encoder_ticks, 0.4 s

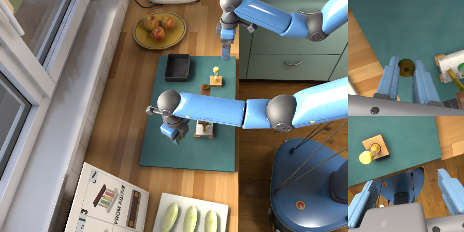R joints -5 24 91 0 -115 5, 565 -170 163, 0 0 -100, 0 -100 0, 94. L joints 2 43 50 0 -93 155, 671 241 115, -1 0 -100, -38 -92 1, 23. Torso joints 845. Camera 457 695 1066, 23 -48 -85, -96 -26 -11
1988,2325,3083,2048,738,2108,94,2076,2539,2614,2049,985,3812,23,845

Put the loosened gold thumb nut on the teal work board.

1988,2325,3082,2048,738,2108,94,2078,2593,2384,2048,1165,3809,0,845
